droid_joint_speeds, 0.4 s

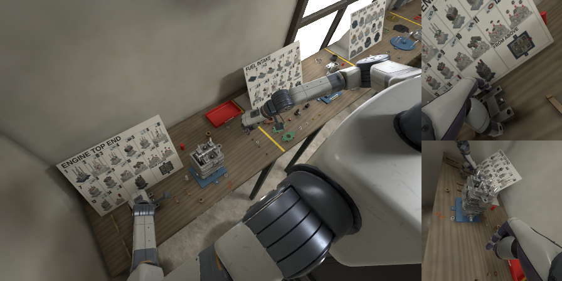R joints 48 49 -87 112 39 -40 23, 433 -103 172, 0 0 -100, 61 79 0, 0, tips 8 53 120, 18 43 121, 6 46 65, -10 43 56, -22 42 51. L joints 4 52 -37 78 28 -23 35, 464 424 23, 0 -1 -100, -100 -3 0, 75, tips 15 -2 124, 23 -92 125, 6 -92 125, -10 -40 66, -22 -39 60. Torso joints 939. Base. Camera 88 344 950, 44 -31 -84, -58 -82 0

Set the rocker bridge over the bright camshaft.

[0.00, 0.00, 0.00, 0.00, 0.00, 0.00, 0.00, 1.00, 0.000, 0.000, 0.000, 0.000, 0.000, 0.000, 0.000, 0.000, 0.000, 0.000, 0.000, 0.000, 0.000, 0.000, 0.000, 0.00, 0.00, 0.00, 0.00, 0.00, 0.00, 0.00, 0.40, 0.002, -0.054, -0.003, -0.002, 0.029, 0.002, 0.000, 0.025, -0.002, 0.000, 0.000, -0.011, 0.003, -0.001, -0.010, 0.000, 0.000, 0.000, 0.000]
